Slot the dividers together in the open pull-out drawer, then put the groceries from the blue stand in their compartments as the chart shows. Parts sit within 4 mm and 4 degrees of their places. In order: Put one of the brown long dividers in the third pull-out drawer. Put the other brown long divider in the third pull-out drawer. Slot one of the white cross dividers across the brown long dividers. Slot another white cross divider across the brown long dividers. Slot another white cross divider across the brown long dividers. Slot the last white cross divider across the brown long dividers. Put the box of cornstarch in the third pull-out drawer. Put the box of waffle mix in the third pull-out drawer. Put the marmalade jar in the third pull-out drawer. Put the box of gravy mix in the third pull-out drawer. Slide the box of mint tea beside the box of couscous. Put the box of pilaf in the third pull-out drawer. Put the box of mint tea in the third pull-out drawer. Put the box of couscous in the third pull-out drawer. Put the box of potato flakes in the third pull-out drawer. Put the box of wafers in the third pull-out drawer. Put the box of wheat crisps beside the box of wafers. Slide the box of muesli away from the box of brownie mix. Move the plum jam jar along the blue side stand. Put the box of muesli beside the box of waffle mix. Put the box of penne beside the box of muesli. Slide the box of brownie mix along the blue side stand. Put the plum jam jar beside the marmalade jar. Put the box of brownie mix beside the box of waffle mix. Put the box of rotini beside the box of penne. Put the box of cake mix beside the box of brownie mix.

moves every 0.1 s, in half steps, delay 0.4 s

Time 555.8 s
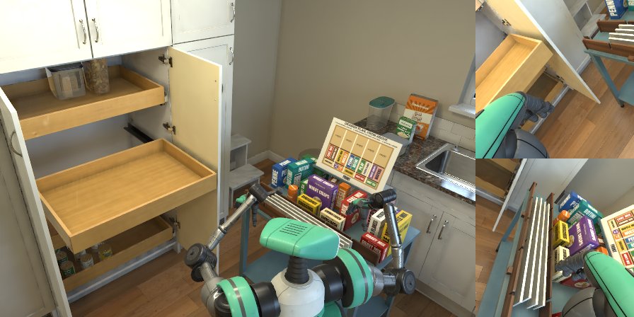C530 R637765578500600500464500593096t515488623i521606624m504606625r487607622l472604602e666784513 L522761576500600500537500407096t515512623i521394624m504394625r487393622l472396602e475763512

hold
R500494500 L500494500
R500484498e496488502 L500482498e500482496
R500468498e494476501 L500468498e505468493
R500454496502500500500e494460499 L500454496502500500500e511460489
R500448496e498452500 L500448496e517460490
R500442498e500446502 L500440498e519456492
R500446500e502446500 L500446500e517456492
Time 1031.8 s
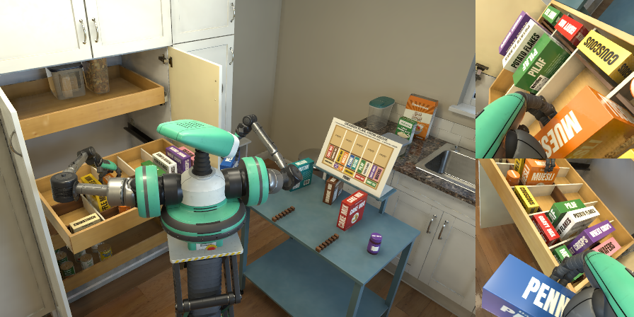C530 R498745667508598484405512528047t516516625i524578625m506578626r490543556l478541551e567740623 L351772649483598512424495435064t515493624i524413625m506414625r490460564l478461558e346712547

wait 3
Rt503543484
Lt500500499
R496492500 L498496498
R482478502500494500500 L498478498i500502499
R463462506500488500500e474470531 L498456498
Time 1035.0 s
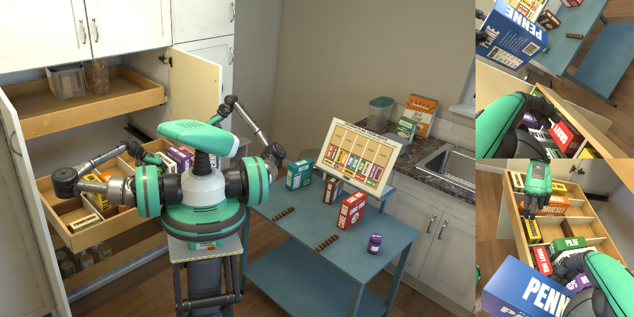C530 R476724672511598486401511504047t515516624i524578625m506578626r490543556l478541551e548721639 L410753637492598519408500460059t515490625i524417626m506416625r490460566l479461560e346709550

hold
hold
B501501503
L500500500 B505502514
L498500500 B511504529
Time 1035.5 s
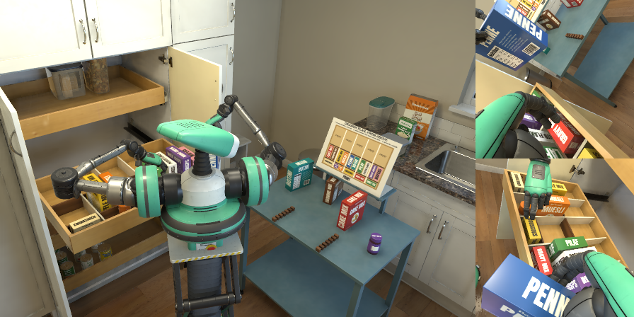C530 R476724672511598486401511504047t516516624i524578625m506578626r490543556l478541551e548721639 L410754637492598519408500460059t515490625i524417626m506416625r490460566l479461560e346709550

B517507544
B521509556
B525511566
B528512573
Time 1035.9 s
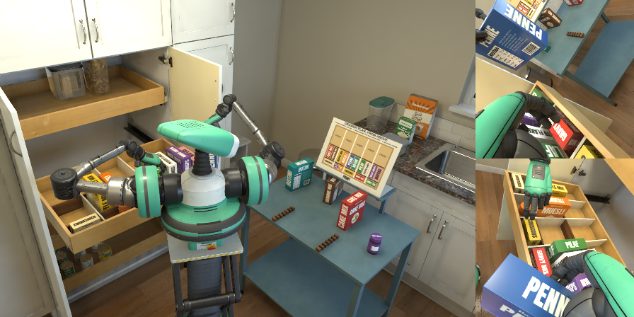C530 R473724672511598486401511501047t516516624i524578625m506578626r490543556l478541551e547721640 L407753636491598519409500458059t515490625i524417626m506416625r490460566l479461560e345709549

B529513576
B528512576
B526511572
Rt503543485 B524510565
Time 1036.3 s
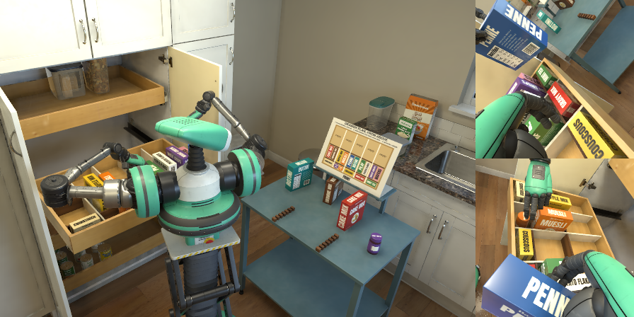C530 R446724679513598488402511485047t516516624i524578625m506578626r490543556l478541551e527721657 L387754633488598517418500443059t515490625i524417626m506416625r490460566l479461560e342709537

B520509554
B515506540
B509503525
hold
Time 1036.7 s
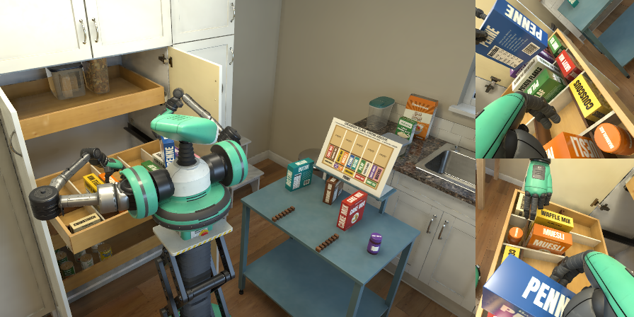C530 R412724680516598491407512465047t516516624i524578625m506578626r490543556l478541551e496721676 L365754622485598514431500427059t515490625i524417626m506416625r490460566l479461560e341709519

hold
hold
hold
hold
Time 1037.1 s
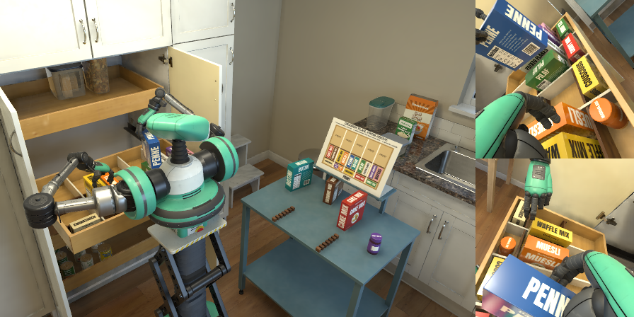C530 R396724677517598493411512455047t516516624i524578625m506578626r490543556l478541551e477721683 L354754616484598512439500421059t515490625i524417626m506416625r490460566l479461560e341709509

R477514491502496502500
R458534481504490502500
R439552471505486505500
R429560468507484507500
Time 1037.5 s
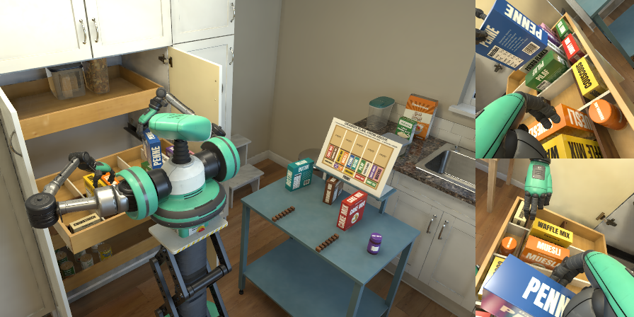C530 R397724677516598493411511455047t516516624i524578625m506578626r490543556l478541551e476721684 L355754616484598512439500421059t515490625i524417626m506416625r490460566l479461560e342709508

R424564465507482507500
R424566465507482507500
R426564465507484509500
R429560468507484509500
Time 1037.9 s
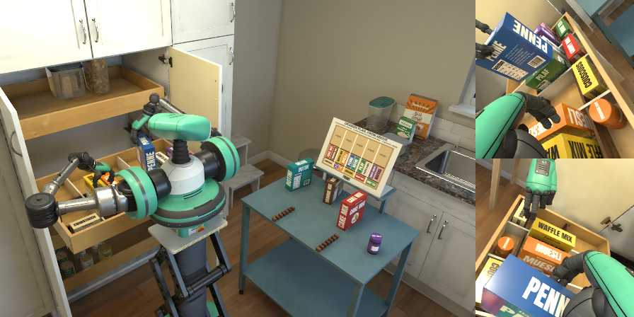C530 R388732674514599497414511450047t516516624i524578625m506578626r490543556l478541551e472723682 L355754616484598512439500421059t515490625i524417626m506416625r490460566l479461560e341709508

R443548473505486507500
R458534479504490504500
R477516487
R493504495502498502500
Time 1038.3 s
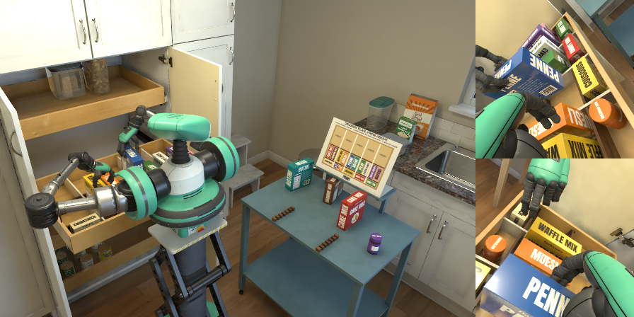C530 R372746667510599503421510440047t516516624i524578625m506578626r490543556l478541551e462728678 L355754616484598512439500421059t515490625i524417626m506416625r490460566l479461560e341709508

hold
hold
hold
hold
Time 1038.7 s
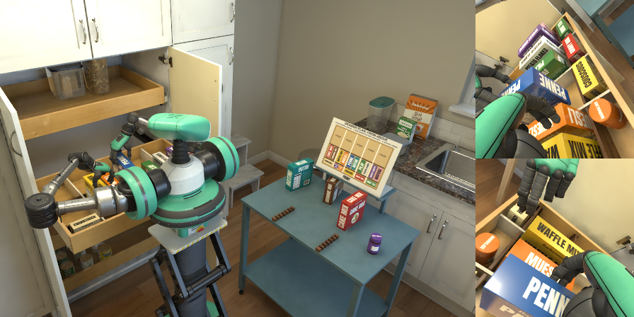C530 R364753664508600506424509435047t516516624i524578625m506578626r490543556l478541551e455730674 L355754616484598512439500421059t515490625i524417626m506416625r490460566l479461560e341709508

R504520496500504500500
R507546495500506500500
R507566495
R502568498
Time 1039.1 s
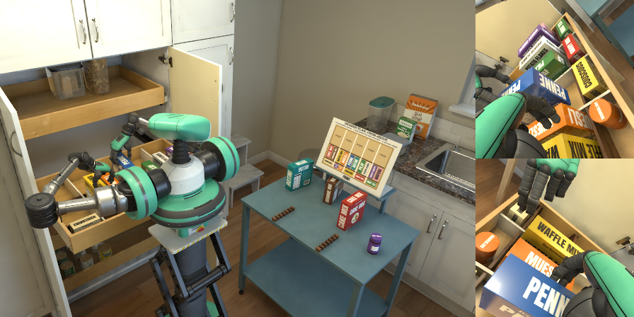C530 R364753664507600506424509435047t516516624i524578625m506578626r490543556l478541551e455730674 L355754616484598512439500421059t515490625i524417626m506416625r490460566l479461560e341709508

R500568500e510524497
R497570506t501544484i498478495e511522495
R495566511e507520495
R493550511
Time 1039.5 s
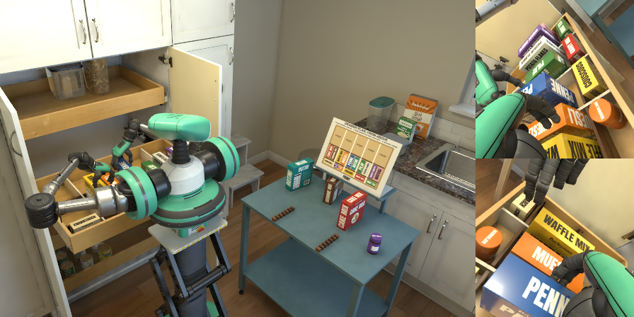C530 R365763663507600506423509437047t516516624i524578625m507578626r490543556l478541551e458735674 L355754616484598512439500421059t515490625i524417626m506416625r490460566l479461560e341709508

R500542504t503545485i498478495
R506540501
hold
R506540503499500492500
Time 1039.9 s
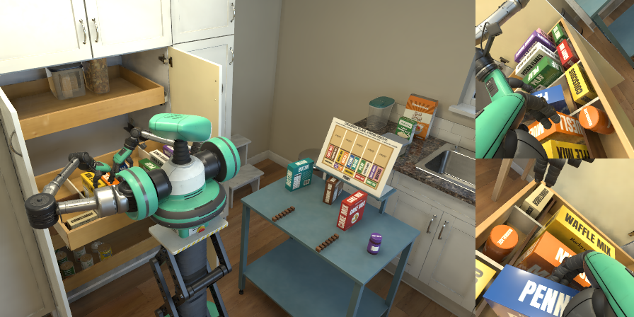C530 R364772663505600506423507437047t515514624i523576625m506576624r490543556l478541551e459739673 L355754615484598512439500421059t515490625i524417626m506416625r490460566l479461560e341709508

R504534502
R502506500498500496500
R502474498500500500500
R500452498500500502500
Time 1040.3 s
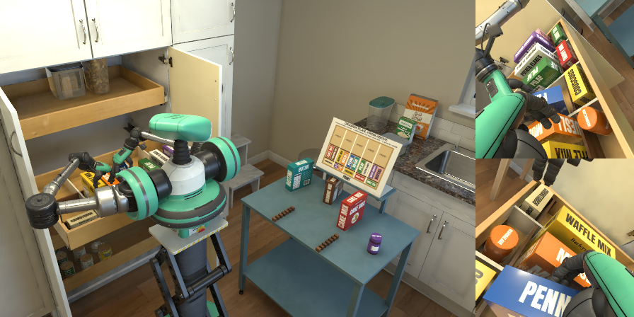C530 R365772663504600507422507437047t515514624i523575625m506576624r490543556l478541551e460739673 L356753615484598513439500421059t515490625i524417626m506416625r490460566l479461560e341709508

R500436498
R502434496t504544485m499477491
R502436498
R500438498
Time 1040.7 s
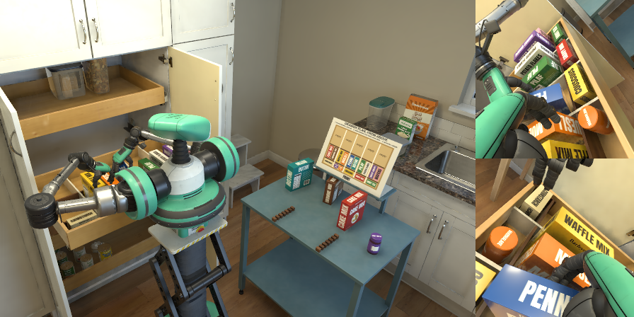C530 R364769663504600506422507438047t515515624i523577625m506577625r490543556l478541551e460739673 L355754616484598512439500421059t515490625i524417626m506416625r490460566l479461560e341709508

R500440500
R500442500
R502452498
R502470498
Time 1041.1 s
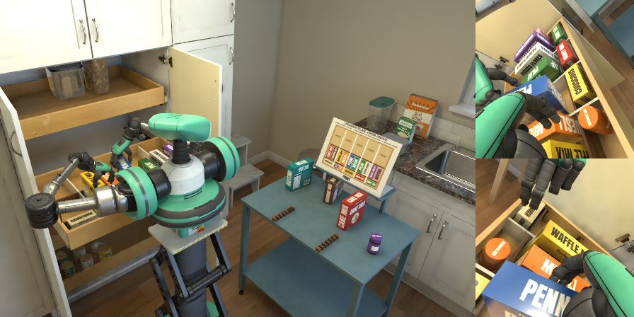C530 R365757663504600506422507438047t515515624i523577625m506577626r490543556l478541551e458734674 L355754615484598512439500421059t515490625i524417626m506416625r490460566l479461560e341709508

hold
hold
hold
hold
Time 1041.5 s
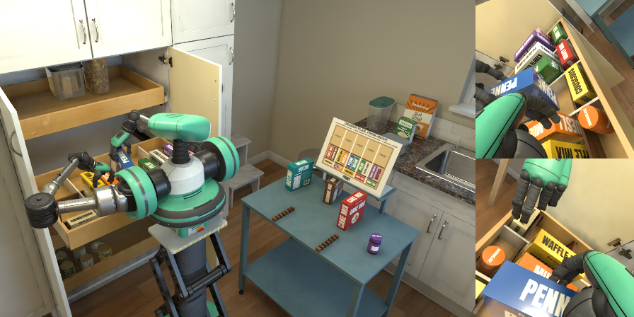C530 R364747663504600506422507438047t516515624i523577625m506577625r490543556l478541551e456729674 L355754616484598512439500421059t515490625i524417626m506416625r490460566l479461560e341709508

hold
R504496500 L502498502 B500500502
R505496505 L501500506500502500500 B499500504
R507496509502502502500 L503500510 B498500506
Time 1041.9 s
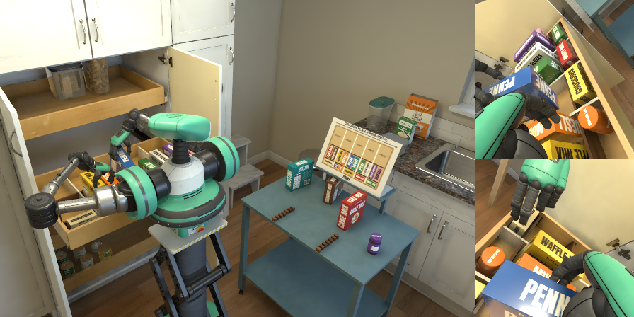C530 R364747663504600506422507438047t516515624i523577625m506577625r490543556l478541551e456728674 L355754616484598512439500421059t515490625i524417626m506416625r490460566l479461560e341709508

R509496513502504500500 L503500512500504500500 B498500508
R512494516502506500500 L504498517500504500500 B498499511
R512494520500506500500 L504498521500506500500 B497499514
R515496524500506502500 L505500527500506500500 B496499516
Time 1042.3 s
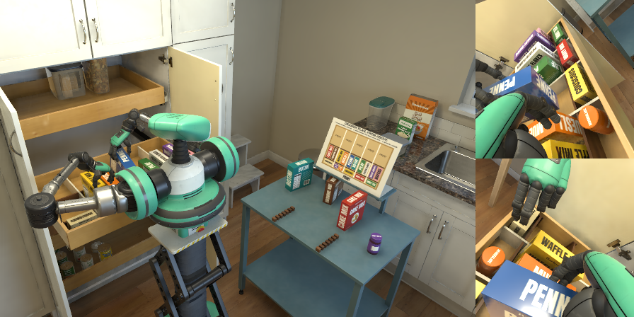C530 R364747663504600506423507437047t516515624i523577625m506577625r490543556l478541551e455728675 L355754616484598512439500421059t515490625i524417626m506416625r490460566l479461560e342709508

R517496526500506500500 L507498529500508500500 B495500517
R519496526502508500500e523496513 L506498531502508500500 B495500519
R521496531502508500500e526494515 L506498533502508500500 B495500521
R520496533502508500500 L506500535500508500500 B495499522
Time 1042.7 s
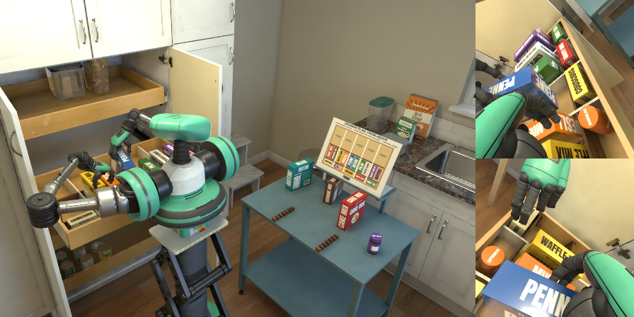C530 R364747663504600506422507438047t516515624i523577625m506577625r490543556l478541551e456729675 L355754616484598512439500421059t515490625i524417626m506416625r490460566l479461560e343709509

R520498537500510500500 L506500539500510500500 B494499523
R524496537500510500500 L507498541500510502500 B494499524
R524496537500510500500 L507498539502510502500 B494499525
R524494537502510500500 L507498539502510500500 B494499525
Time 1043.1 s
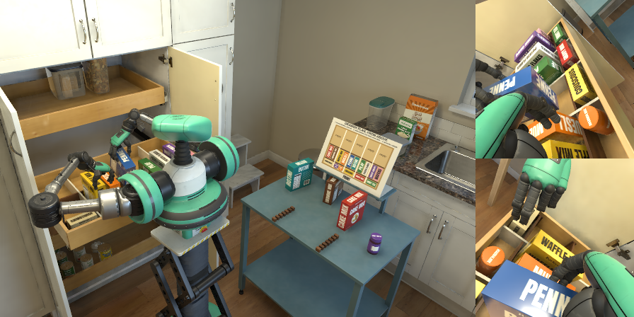C530 R364746663504600507422507437047t516515624i523577625m506577625r490543556l478541551e456728676 L355754616484598512439500421059t515490625i524417626m506416625r490460566l479461560e345708508

R524496537502510500500 L506500539500510500500 B494499525
R524496535500510500500 L507500539500508500500 B494499525
R522496537500510500500 L507500539500508500500e491494541 B494499525
R522496535500508502500 L507498539502510500500 B494499523
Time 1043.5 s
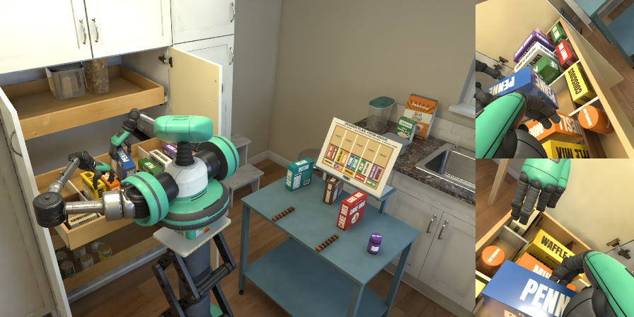C530 R364747663504600506422507438047t516515624i523577625m506577625r490543556l478541551e456729678 L355754616484598512439500421059t515490625i524417626m506416625r490460566l479461560e348708509

R522496533502508502500 L506498537502510500500 B494499522
R521496531502508500500 L504500533500508500500 B495500521
R517494528500508500500 L504498531500506500500 B495500520
R515496526500508500500 L503498527500506502500 B496499517
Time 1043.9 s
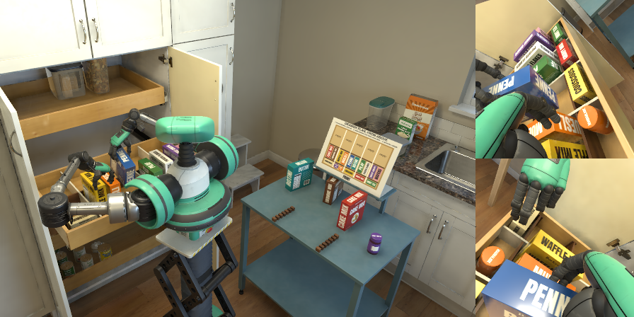C530 R364747663504600506422507438047t516515624i523577625m506577625r490543556l478541551e455729679 L355754616484598512439500421059t515490625i524417626m506416625r490460566l479461560e353708509

R514498522500506500500 L503500525500506502500 B496499516
R514496522502506500500 L505500523500506500500 B497500514
R510496517 L506500519 B497500511
R507494509500502500500 L503498510502504500500 B498499508
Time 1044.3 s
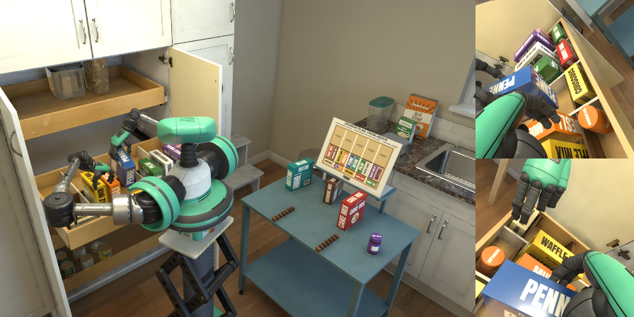C530 R364747663504600506422507437047t516515624i523577625m506577625r490543556l478541551e455730680 L355754616484598512439500421059t515490625i524417626m506416625r490460566l479461560e356708509

R505496507500502500500t503544485m499476490 L501498508 B498500506
R504496504 B499500504
hold
hold
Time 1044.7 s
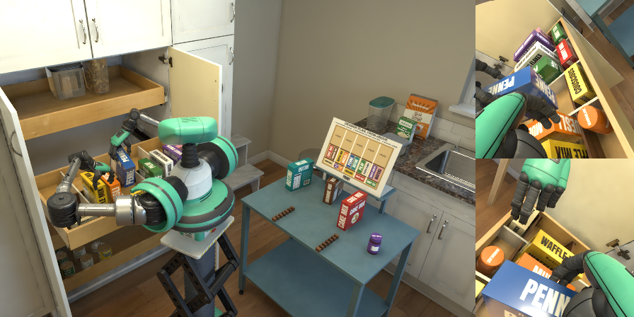C530 R364747663504600507423507437047t516515624i523577625m506577625r490543556l478541551e455730680 L355754616484598512439500421059t515490625i524417626m506416625r490460566l479461560e359708510

R502496500
hold
hold
hold
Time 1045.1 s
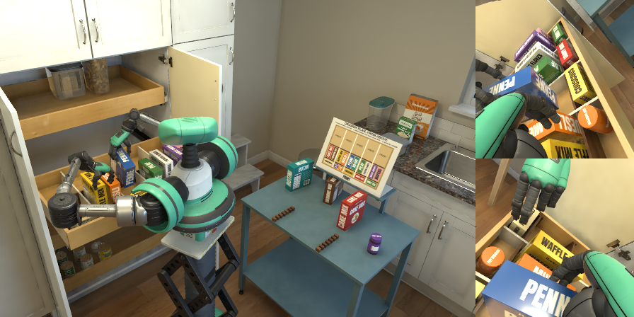C530 R364747663504600506423507437047t515515624i523576625m506577625r490543556l478541551e455730681 L355754615484598513439500421059t515490625i524417626m506416625r490460566l479461560e360709509

L504502498502490498500t500496500i500504500m500504500
L506506497502478496500t500491500i500505500m500505500
L509508495505470495500t500495500m500505500
L509508493507464495500t500496500i500505500m500505500
